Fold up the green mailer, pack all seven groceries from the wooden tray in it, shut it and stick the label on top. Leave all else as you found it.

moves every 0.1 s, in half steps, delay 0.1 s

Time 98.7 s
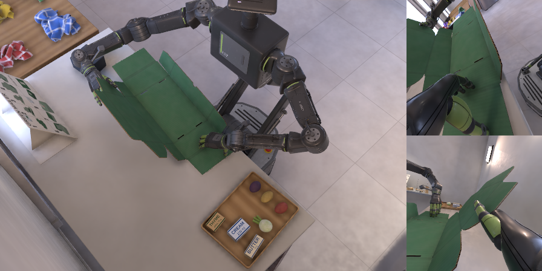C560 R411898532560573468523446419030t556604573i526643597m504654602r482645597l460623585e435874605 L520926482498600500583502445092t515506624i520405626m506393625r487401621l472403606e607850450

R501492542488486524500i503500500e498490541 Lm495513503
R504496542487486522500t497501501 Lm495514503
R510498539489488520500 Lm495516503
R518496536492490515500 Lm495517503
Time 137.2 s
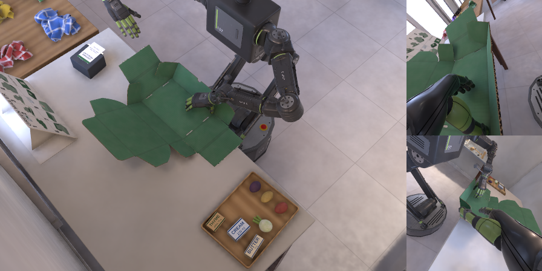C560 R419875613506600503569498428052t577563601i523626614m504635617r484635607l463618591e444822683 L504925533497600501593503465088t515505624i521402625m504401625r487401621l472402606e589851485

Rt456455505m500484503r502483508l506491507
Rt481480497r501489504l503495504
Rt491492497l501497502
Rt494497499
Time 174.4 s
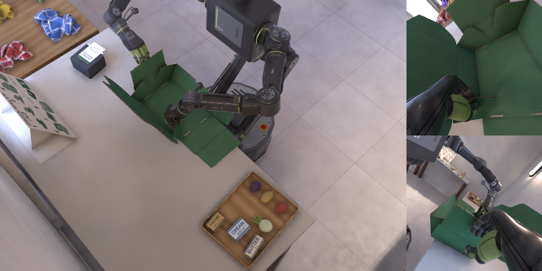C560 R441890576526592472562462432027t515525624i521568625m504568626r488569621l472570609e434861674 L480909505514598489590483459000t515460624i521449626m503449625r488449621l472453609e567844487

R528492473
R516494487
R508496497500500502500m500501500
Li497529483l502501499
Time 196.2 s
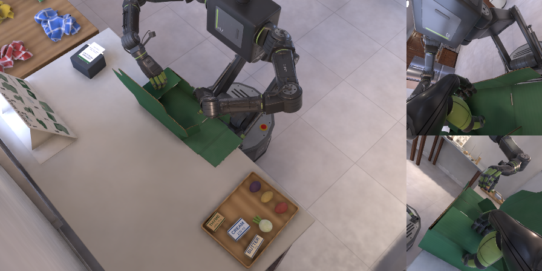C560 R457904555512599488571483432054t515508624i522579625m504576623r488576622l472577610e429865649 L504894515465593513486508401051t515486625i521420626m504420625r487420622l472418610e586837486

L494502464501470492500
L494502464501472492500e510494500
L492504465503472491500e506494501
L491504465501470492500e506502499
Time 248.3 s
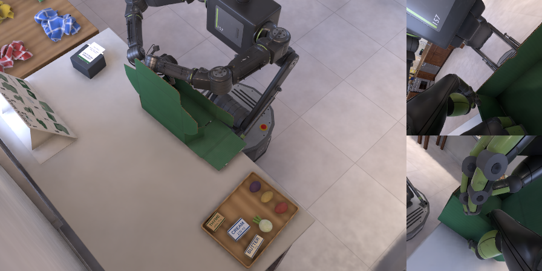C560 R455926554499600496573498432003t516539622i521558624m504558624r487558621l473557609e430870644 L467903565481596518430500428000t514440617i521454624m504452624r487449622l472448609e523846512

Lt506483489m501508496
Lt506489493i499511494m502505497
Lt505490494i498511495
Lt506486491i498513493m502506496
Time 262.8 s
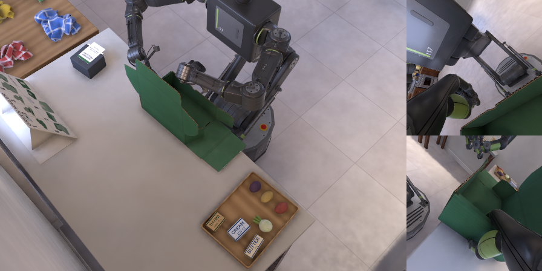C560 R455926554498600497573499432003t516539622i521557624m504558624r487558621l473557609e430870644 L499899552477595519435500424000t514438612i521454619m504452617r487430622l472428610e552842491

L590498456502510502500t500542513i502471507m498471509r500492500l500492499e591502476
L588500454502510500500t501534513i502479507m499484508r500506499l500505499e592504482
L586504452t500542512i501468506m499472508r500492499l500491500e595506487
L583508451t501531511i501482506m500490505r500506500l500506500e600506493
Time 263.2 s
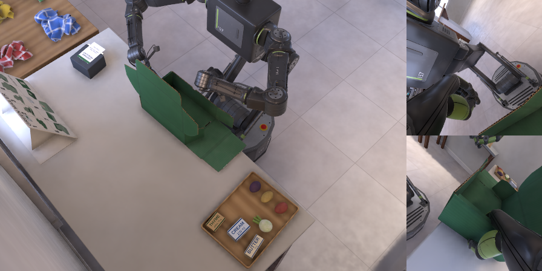C560 R455926554498600497573499432003t516539622i521557624m504558624r487558621l473557609e430870644 L519899543477595522430500428000t513449617i522446622m503438623r487428622l472426609e573842486

L585510448t501523502i499485501m501487501r500492500l501493500e603508500
L585516448t501507501i499498500m501497501r501500500l501500500e602514508
L574532452t501517500i499485500m501485500r501486500l501486500e589518511
L560546458t500515500i499486500m500486500r500486500l500489500
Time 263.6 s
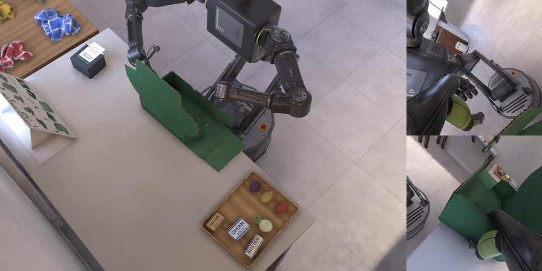C560 R455926554498600497573499432003t516539622i521557624m504558624r487558621l473557609e430870644 L537902532477595522430500428040t515481624i522425626m504425625r487424622l473422609e595844486

L536548470
L518542485
L503522495l500497499
L498506498498500500500
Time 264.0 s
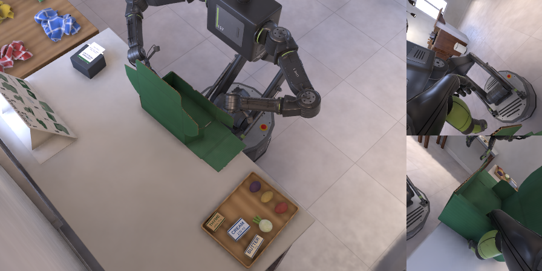C560 R455926554498600497573499432003t516539622i521557624m504558624r487558621l473557609e430869644 L545911527478595523430500429067t515494624i521412626m504412625r487411622l472411609e605849488

hold
L498498500
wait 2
L496498501
hold
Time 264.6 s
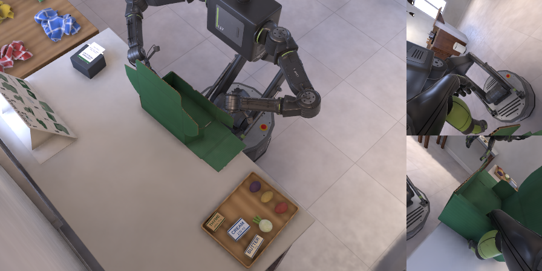C560 R455926554498600497573499432003t516539622i521557624m504558624r487557621l473557609e430869644 L545912526477595522430500429068t515495624i521412626m504412625r487411622l472409608e605849488

hold
hold
L484498486
L471498472
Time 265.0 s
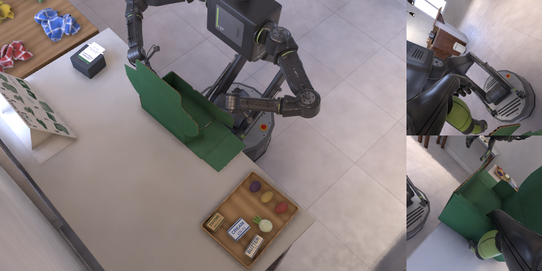C560 R455926554498600497573499432003t516539622i521557624m504558624r487557621l473557609e430869644 L544911526477595522430500429068t515495624i521412626m504411625r487411622l472409608e605849488

L468498464
L468498466
L468498475
L469496481
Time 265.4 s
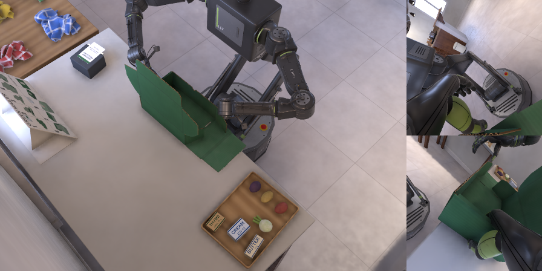C560 R455926554498600497573499432003t516539622i521557624m504558624r487557621l473557609e430869644 L538911519477595522430500429067t515494624i521412626m504411625r487411622l472409608e600849487

L467498485t501501500
L468500487
L469498495e471492494
L468496501t500503500
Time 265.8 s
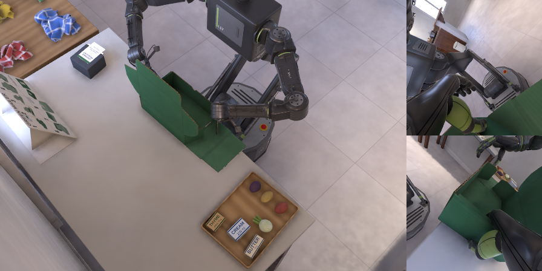C560 R455926554498600497573499432003t516539622i521557624m504558624r487557621l473557609e430869644 L531911516477595522430500429066t516493624i521412626m504411625r487411622l472409608e594849486

L464496504t499503500
L464498506t499501500i500499500r500503500l500502501
L465500509t499494500i500502500m500502500
L468500513t499485499i500507500m500504500r500505500l500505501
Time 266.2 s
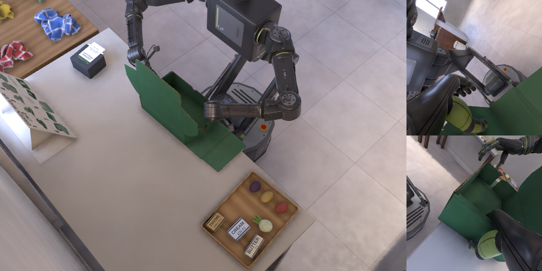C560 R455926554498600497573499432003t516539622i521557624m504558624r487557621l473557609e430869644 L524911517478595522430500429067t517494625i521412626m504411625r487412622l472409609e587848485

L468498515t500471496i500514499m500508499r500503500
L469498519t500467493i500518498m500510498r500505500l500506500
L468498529t501466490i500521497m500514498r500506500l500505499
L469500537t497509503i500503501m500504501
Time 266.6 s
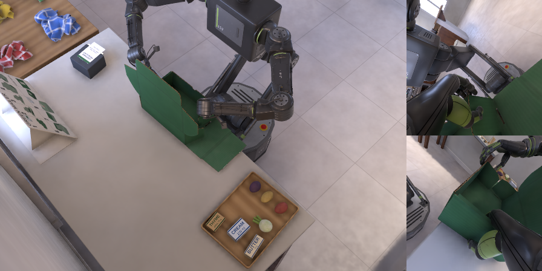C560 R455926554498600497573499432003t516539622i521557624m504558624r487557621l473557609e430869644 L517910520477595522430500428026t518465621i521427624m504421624r487417622l472416610e580849485

L474498539i500496501m500503502r500507500l500504500e468496503
L479498536m500507502r500510500l500510500e474494502
L487500530t499497500i500504500m500501500r500510500l500510500
L494500525t501477493i500513497m500503498l500508500
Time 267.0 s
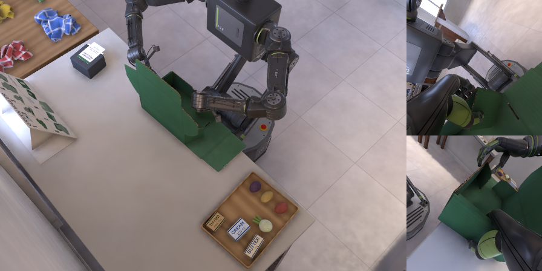C560 R455926554498600497573499432003t516539623i521557624m504558624r487557621l473557609e430869644 L512911528478595522430500429035t516478625i521426625m504429626r487427622l472425609e573849485

L497498517t503464486i499520495m501504497
L498502510t504460479i499521492m501509496
L499500506t503472484i499515495
Lt503473485i500519493m500507498r500503500l500503500
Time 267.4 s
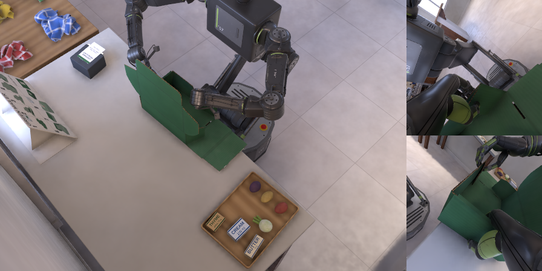C560 R455926554498600497573499432003t516539623i521557624m504558624r487558621l473557609e430870644 L511911531477595522430500429005t517456619i520437623m505434622r487431622l472430609e571849486

Li500521492r500504500
Lt503473485i500523491m500507499r500505500l500504500
Lt503472484i499523491r500504500l500504500
L503502504t503471483i499524491m500507498
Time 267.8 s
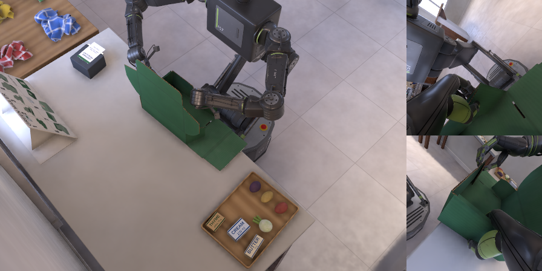C560 R455926554498600497573499432003t516539623i521557624m504558624r487558621l473557609e430870644 L511911531477595522430500429004t517456620i522437624m504436623r487435622l472433609e571849486

Lt503470482m500507498r501507498l500503500
hold
hold
Lt501467480i489522490
L501500496t500474486i489521491m500504499r500504499
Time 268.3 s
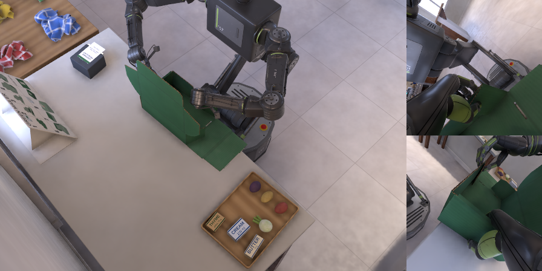C560 R455926554498600497573500432003t516539623i521557624m504558624r487558621l473557609e430869644 L511911532477595522430500428004t520458621i531440624m505438623r488438622l472437609e571849486

L502494486t500491496i496506498m500501499r500501500
L502488473t500501500i502499500m500499500r500499500l500499500
L509484466t502503500i505498500m500497500r500497500l500497500
L517482463t502500500i502499500m500500499r500500499l500499500
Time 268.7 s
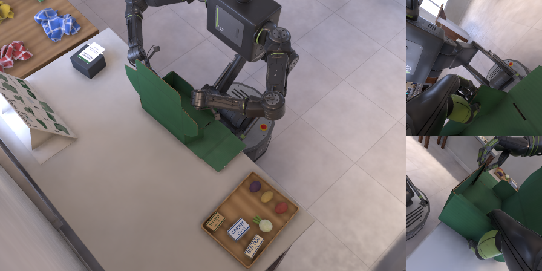C560 R455926554498600497573499432003t516539622i521558624m504558624r487557621l473557609e430870643 L512910529477595522430500428006t518459622i528439625m504437623r488436622l472437609e572849486

L522478462t501502500i502499500m500499500r500499499l500497500e530486497
L526474461t499511501i499495499m500494500r500495499l500492500e534484497
L525468466500498500500t497521502i496488500m500486501r501492499l500488500e534484499
L518466471500494500500t496516502i492492500m500489501r500494500l500494500e530484499
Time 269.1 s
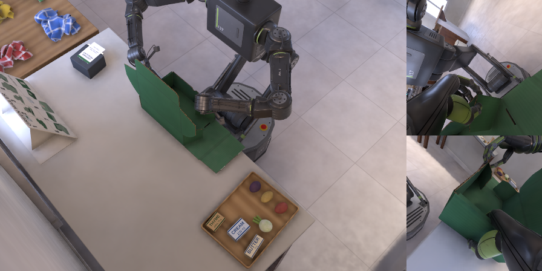C560 R455926554498600497573499431003t516539622i521558624m504558624r487557621l473557609e430869644 L517905521477595522430500429014t519463622i532435625m504433624r488433621l472433609e579847485

L512472472502484498500t497508502i493497501m500497502r500498500
L507478465502472498500t498499501i493504501m500503501r499503500l500503500
L504494463504468497500t499497500i496504500
L503502465504466497500t500496500i498505500m500505500r500504500l500503500
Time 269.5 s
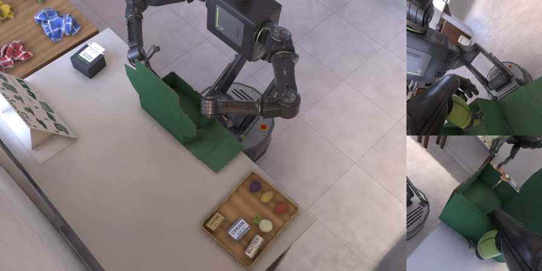C560 R455926554498600497573499432003t516539623i521557624m504558624r487557621l473557609e430869644 L520900514475595520439501421037t515478625i523428626m504425625r488428621l472427609e586845485

L501504465502466498500t500497500m500505500
L501502465502466500500t500496500i500504500m500505500r500503500l501504500
L499502468502466500500m500505500
L501502467502466498500t500495499i500504499m500501499r500503500l500504500e527498504
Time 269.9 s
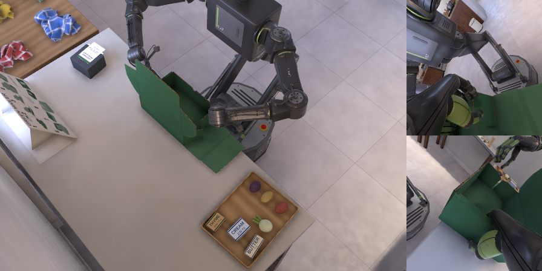C560 R455926554498600497573499432003t516539623i521557624m504558624r487557621l473557609e430869644 L520900506472595516461504408027t515474624i521433626m504430625r488432621l472430609e593846485

L499502466504466497500t501483495i500510497m500504498l500502500e525496504
L499502466504466499500t500499500i500501500m500501500r500504500l500503500
L499502468502466500500t501491498i500504499m500504500
L497502470502466498500t499505502i500499501m500502501r500503500l500503500
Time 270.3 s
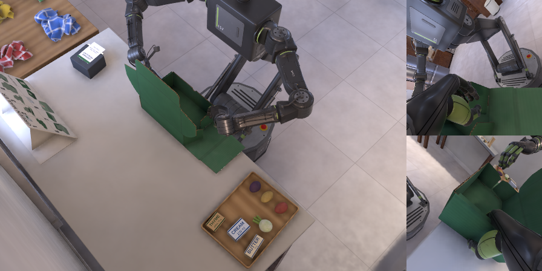C560 R455926554498600497573499432003t516539623i521557624m504558624r487557621l473557609e430869644 L521901498470595511486506401010t516463622i521440624m504434624r487435621l472434609e598846486

L495508468502466498500i500501501m500504501
L491512467502466498500t499505501i500498501m500501500
L479522471502468500500t500494498i500502499m500502499
L468534475502468500500t500502501i500499500m500501500
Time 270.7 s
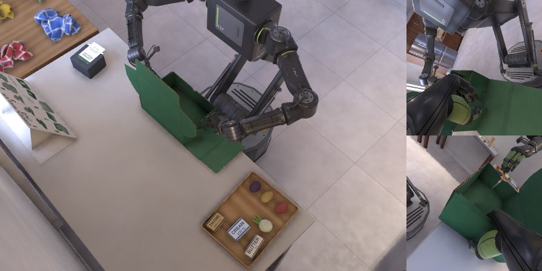C560 R455926554498600497573499432003t516539623i521557624m504558624r487557621l473557609e430869644 L520903490469595504512508401014t515467624i521439625m504437625r487438621l472437609e602848487

L458544476504466497500t501493498i500505499m500503499e481510495
L456546476502466498500t502486495i499509498m500505499
L465534481500474500500t503477491i499513496m500507498
L478522489500484500500t501485494i499508497m500504498
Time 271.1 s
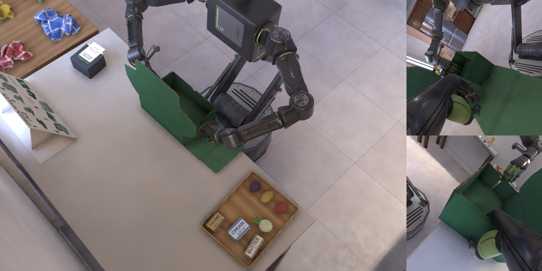C560 R455926554498600497573499432003t516539623i521557624m504558624r487557621l473557609e430870644 L512912484470595499536510407003t516460622i521443624m504440624r487438621l472437609e598850486

L490510498500492500500t499512505i500494502m500497502
Lt499514505
L498498502
hold
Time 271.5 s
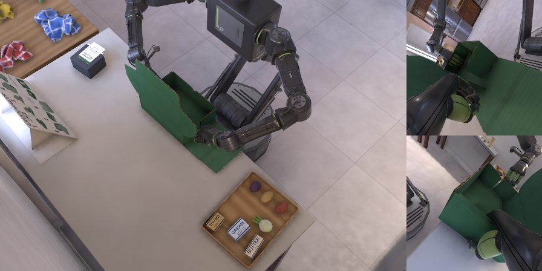C560 R455926554498600497573499432003t516539623i521557624m504558624r487557621l473557609e430870644 L509915483471596497543510410005t515462623i520442625m504441625r487438621l472437609e597852486

Rt503529485i499485494m500493497
R498530510t505536479i499480491m500491496r501495498
R496538513t505537478
R494540513t505538477i500479490m500490495
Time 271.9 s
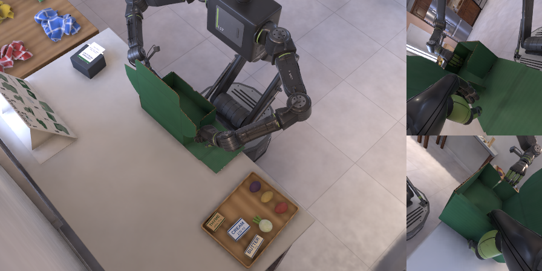C560 R455926554498600497573499432003t515539622i518557623m504557624r488557621l473557609e430870644 L509915483470595497543510410012t515467625i521440626m504440626r487438621l472437609e597852486

Ri504479491
hold
hold
L488500512
L479500523500502500500
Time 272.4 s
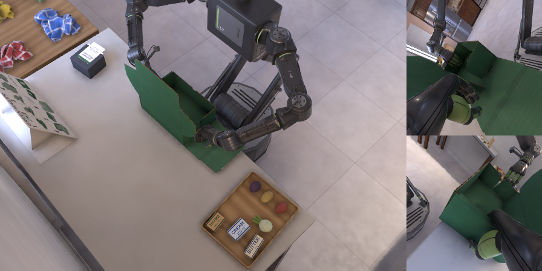C560 R455926554499600496573498432002t515539622i517557623m503557624r488557621l473557609e430870644 L509915483470595497543510410012t515467625i521440626m504440626r487438621l472437609e597852486

L478502528
L478502528500502500500
L478502526500502500500
L478502526500502500500m499500500e486496498
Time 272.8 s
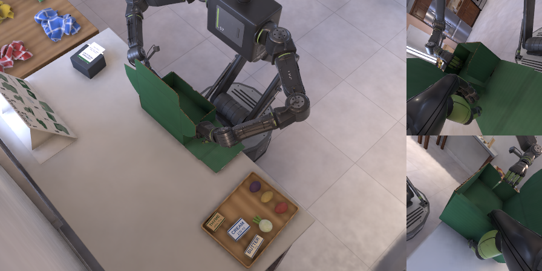C560 R455926554499600497573499432002t515539622i517557623m503557624r488557621l473557609e430870644 L506915488470595497542510410012t515467625i521440626m504440626r487438621l472437609e595852486

L479502523498502502500e492496499
L481502521497500507500e500500500
L483504521497500509500r500500501e500504500
L483504519497500509500
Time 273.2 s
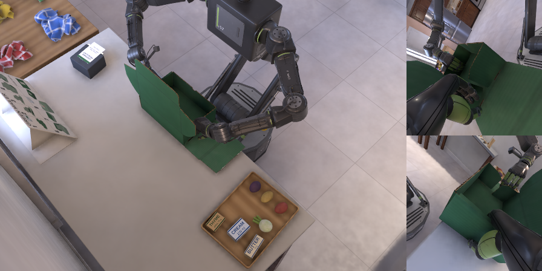C560 R455926554499600496573498432002t515539622i517557623m503557624r488557621l473557609e430869644 L502916493467594496541510409012t515467625i521440626m504440626r487439621l472437609e593852486

L478506518494498511500
L474506516492498515500
L474504516492498515500
L474502516492498515500
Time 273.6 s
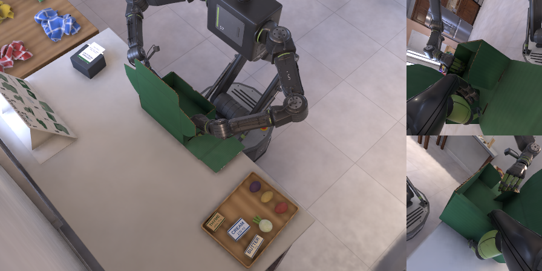C560 R455926554499600496573498432002t515539622i517557623m503557624r488557621l473557609e430869644 L497917497459591492541510409012t515467625i521440626m503440626r487439622l473437609e594853486

L474502512494498515500l499499500
L473504508494500513500
L475504506494500513500
L473504506496498513500
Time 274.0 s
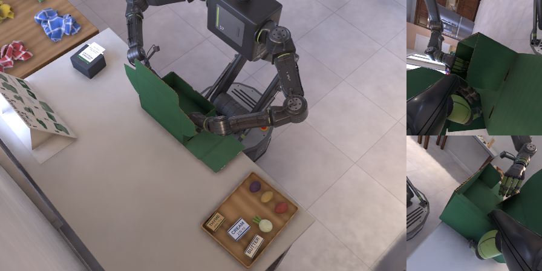C560 R455926554499600496573498432002t515539622i517557623m503557624r488557621l473557609e430869644 L492917499450585487540510409012t515467625i521440626m503440626r487439622l473438609e594855486

L472502500497498509500
L469500497497500505500l499498500
L475500494498500502500
L485502492l498499500
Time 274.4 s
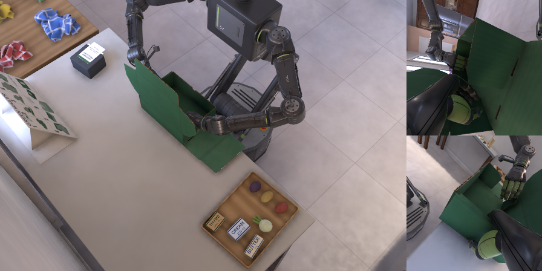C560 R455926554499600496573498432002t515539622i517557623m503557624r488557621l473557609e430869644 L487917499444581484540510409012t515467625i521440626m503440626r487439622l473437609e591857486

L491502493
hold
Ll496500501
hold
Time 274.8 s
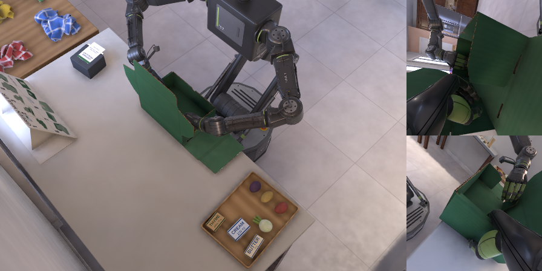C560 R455926554499600497573499432002t515539622i517557623m503557624r488557621l473556609e430869644 L485918499443581484540510409012t515467625i521440626m503440626r487439622l474436609e590858486

L497500496l495500501
L508496499503500493500e502486498
L518492501504502487500l496501500
L525488502506502485500l497501499
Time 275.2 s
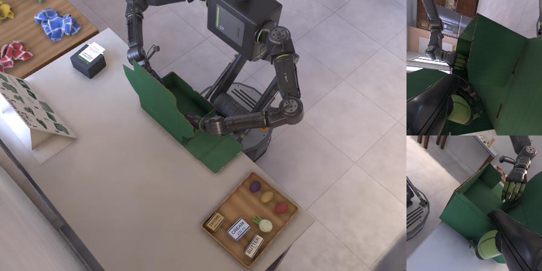C560 R455926554499600497573499432002t515539622i517557623m503557624r488557621l473556609e430869644 L486917499444582485540510409012t515467625i521440626m503440626r487439622l472436610e590857486

L525488502506502485500l498501499
L524492496508502485500l498501500
L522494488508502485500l499501500
L522496484507502483500l500501500
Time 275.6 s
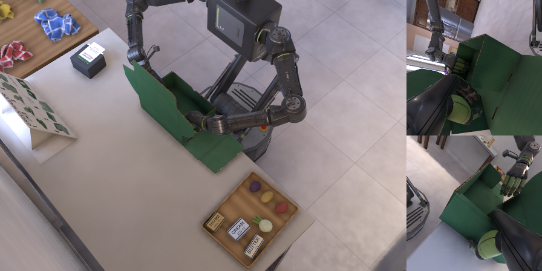C560 R455926554499600496573499432002t515539622i517557623m503557624r488557621l473556609e430870644 L492915499453588489540510409012t515467625i521440626m503440626r487439622l469437609e592854486

L522496482507502481500l501501500
L521496479509504480500
L520494475509502480500l501500500
L525486476506500487500e504484499
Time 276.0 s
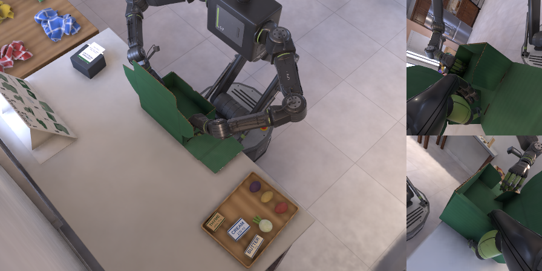C560 R455926554499600497573499432002t515539622i517557623m503557624r488557621l473556609e430870644 L499915495464593496539511409012t515467625i521440626m503440626r487439622l470438609e592852485

L535478478t500505500i500495500m501495500r500495499l502494500
L551472478504496497500
R495538509 L565472476508492499500m500495500l501494500
R497530507 L576478480510486498500t500508500i500491500m500491500r500492500l501491500
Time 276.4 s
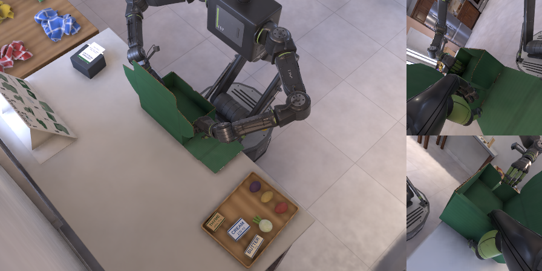C560 R455926554499600497573499432002t515539622i517557623m503557624r488557621l473556608e430870644 L507910490470595499541512409019t515470625i521436625m504436626r487435621l472434609e597850486

R497520505 L583486487514484498500t500504500i500495500m500495500r500496500l500495500
R498510502 L585488487514484498500t500513500i500487500m500487500r500487500l500487500
R500502500 L585488485514482498500t500504500i500497500m500497500r500496500l500497500
R500500500500498500500 L583494487516484500500t500514500i500487500m500487500r500486500l500487500
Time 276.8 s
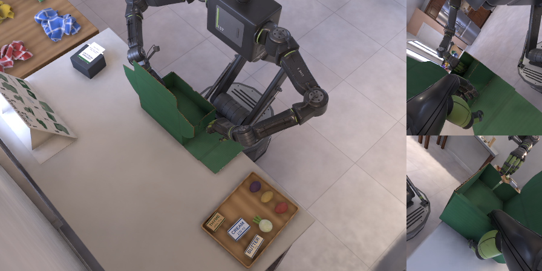C560 R455926554498600498573500432003t515539622i517557624m503557624r488557621l473556608e430870644 L525907487470595504550519416034t515477625i521428626m504428626r487428621l472426609e615850492

R500500500500496500500 L583504489516486500500t500503500i500498500m500498500r500498500l500498500
R500500502498494500500 L582522495514488500500t500514500i500486500m500486500r500486500l501491500
R500500502498492498500 L581536500514492500500t500503500i500497500m500498500r500498500l500498499
R501502504498492498500 L579544502514494502500t500514500i500486500m500486500r500486500l500491498
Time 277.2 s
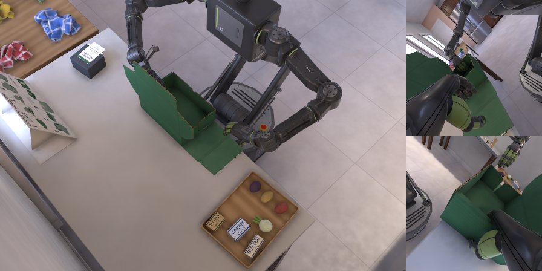C560 R455926554498600498575501434003t515539622i517557624m503557624r488556621l473556608e430869643 L543908485469594512559529425053t515487625i521419626m504419626r487418622l473416610e628850499

R501502504498494500500 L580546504512494502500t501505499i500495499m500495499r500495500
R501508504 L578546506512494502500t501514499i500487499m500486499r500487500l499487496
R499516506 L578546504514494502500t500508499i500493499m500493499r500493500l500492497
R499524506 L576548504514494502500t500512499i500491500m500488500r500489500l500490496
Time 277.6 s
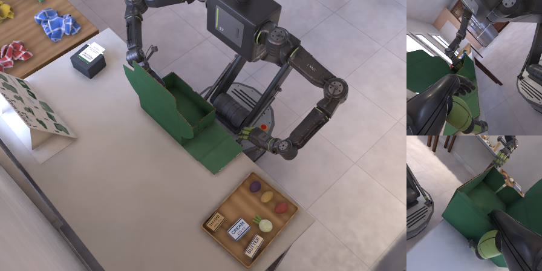C560 R455926554498600498578500437002t516539622i516557624m503556624r488555620l473556608e430870642 L561918485467592520562537431076t515499624i521407625m504407625r487407622l472406607e635851504

R497530509 L567546504512496500500m500493500
R497532509 L539528502506498499500i500495499
L510510500
Li500498500
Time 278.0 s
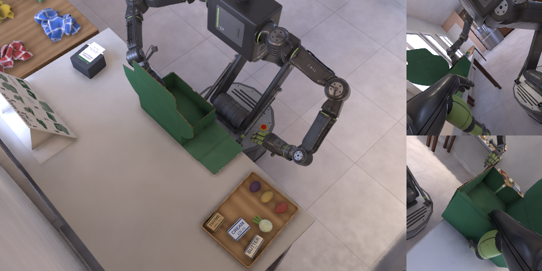C560 R455926554498600497578499437002t516539623i516557624m503556623r488555620l473556608e430870642 L575927486464590526564544437096t515510623i521398625m504396625r487396622l473399604e636851505

hold
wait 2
L496498499
L494498499
hold
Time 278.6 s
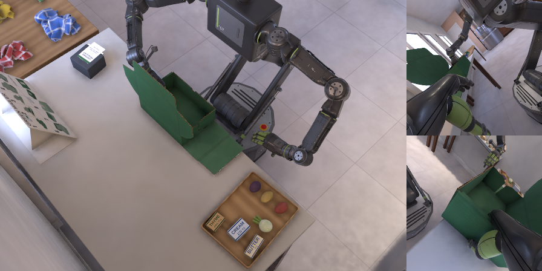C560 R455926554499600497578499437002t516539622i516557624m503556623r488555620l473556608e430870642 L575927486465590526564543437096t515511623i521396625m504396625r487396622l473398604e636851505

hold
hold
R497530509 L487484508
R497528509 L478466516
